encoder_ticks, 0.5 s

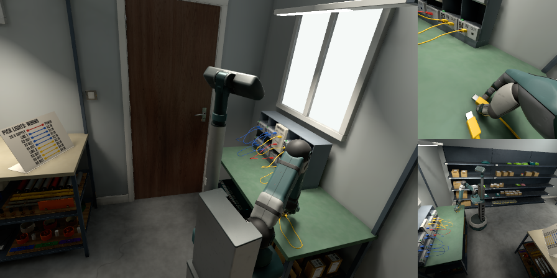R joints -24 36 129 -26 33, 505 228 15, 1 36 -93, 100 -3 0, 6, tips 15 28 125, 17 54 125, 6 44 71. Torso joints 637. Base. Camera -440 -445 918, 45 79 -41, 89 -45 10
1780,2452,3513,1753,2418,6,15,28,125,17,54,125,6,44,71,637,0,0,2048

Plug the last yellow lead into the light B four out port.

1791,2378,3533,1800,2415,0,17,45,121,19,42,121,6,44,65,637,0,0,2048
